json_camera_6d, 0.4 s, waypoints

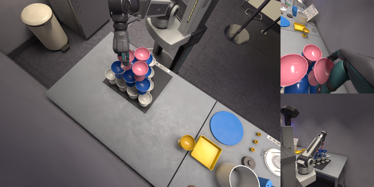R -74 -198 750, -3 36 93, 5 93 -36, 82, tips 15 0 122, 24 98 121, 6 96 123, -8 29 64, -17 31 57. Base. Camera 981, 5 -34 -94
{"arm": {"position": [-0.074, -0.198, 0.750], "rotation": [0.998, -0.037, 0.046, 0.051, 0.933, -0.355], "gripper": 0.082, "thumb": [0.015, 0.000, 0.122], "index": [0.024, 0.098, 0.121], "middle": [0.006, 0.096, 0.123], "ring": [-0.008, 0.029, 0.064], "little": [-0.017, 0.031, 0.057]}, "base": [0.000, 0.000, 0.000]}

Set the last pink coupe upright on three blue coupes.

{"arm": {"position": [-0.074, -0.197, 0.756], "rotation": [0.998, -0.040, 0.044, 0.053, 0.935, -0.351], "gripper": 0.067, "thumb": [0.015, 0.009, 0.123], "index": [0.023, 0.094, 0.122], "middle": [0.006, 0.092, 0.123], "ring": [-0.008, 0.029, 0.062], "little": [-0.016, 0.031, 0.058]}, "base": [0.000, 0.000, 0.000]}
